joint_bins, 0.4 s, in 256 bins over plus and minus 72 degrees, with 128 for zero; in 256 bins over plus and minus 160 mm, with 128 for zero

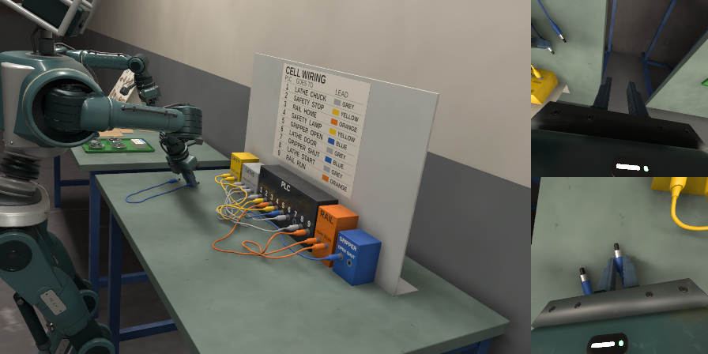R joints 84 -5 -110 77 -123 58 74, 504 133 17, 47 19 -86, 39 -92 1, 13. L joints 132 81 -125 116 88 -77 -145, 433 379 195, 32 -1 -95, 1 100 0, 28. Torso joints 414. Base. Camera -95 -1411 572, 48 83 -29, 88 -47 11

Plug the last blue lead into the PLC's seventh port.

141 136 138 141 137 140 128 0 128 128 128 128 128 128 128 64 128 128 128 128
